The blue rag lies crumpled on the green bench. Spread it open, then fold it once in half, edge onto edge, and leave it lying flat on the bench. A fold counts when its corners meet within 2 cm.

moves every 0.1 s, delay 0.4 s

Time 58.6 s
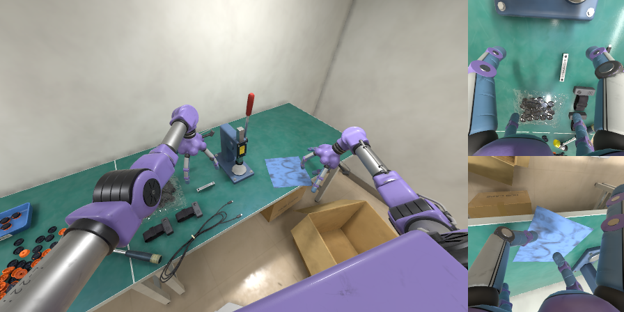C543 R605680407458589515412456519052t500464679i643500660m500535679r355500658 L453661400500600500598500482196t500610679i610500679m500390679r390500679

R511522487507506510500
R508524493506504508500
R505523495504502505500
R501519499502501503500
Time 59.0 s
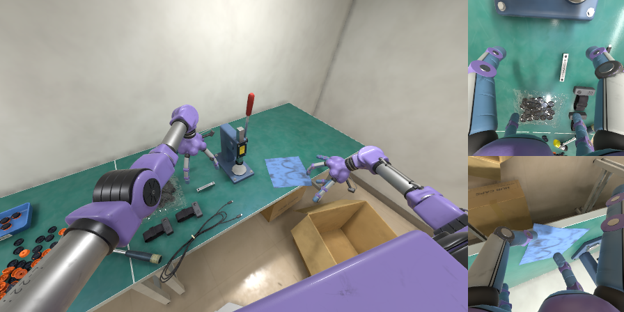C543 R610686397446579529424439524054t500463679i643500660m500537679r354500657 L453661400500600500598500481196t500610679i610500679m500390679r390500679

R495514504501501502500
R490510507
R486505509
R485502510
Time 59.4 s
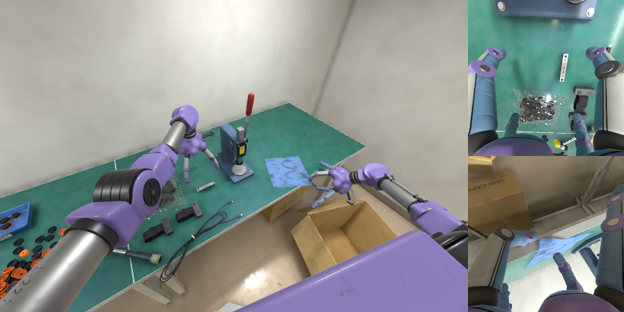C543 R612694395440571536431431522054t500463679i643500660m500537679r354500657 L453661400500600500598500481196t500610679i610500679m500390679r390500679

R485500510
R488500508
R494500504
hold
